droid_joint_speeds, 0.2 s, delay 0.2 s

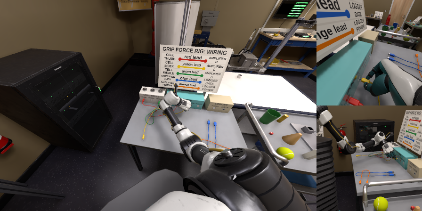R joints 24 18 74 -29 -97 129, 470 -515 49, 37 -31 -88, -65 -76 0, 1, tips 16 34 124, 17 56 126, 6 45 63, -11 43 56, -22 42 51. Torso joints 396. Base. Camera 67 -44 650, 61 -35 -71, -50 -87 0

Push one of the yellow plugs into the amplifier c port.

[0.00, 0.01, 0.00, 0.00, 0.01, 0.02, 1.00, 0.004, 0.021, -0.011, 0.005, -0.021, -0.011, 0.000, 0.000, 0.000, 0.000, 0.000, 0.000, 0.000, 0.000, 0.000, 0.000, 0.000, 0.000, 0.00]
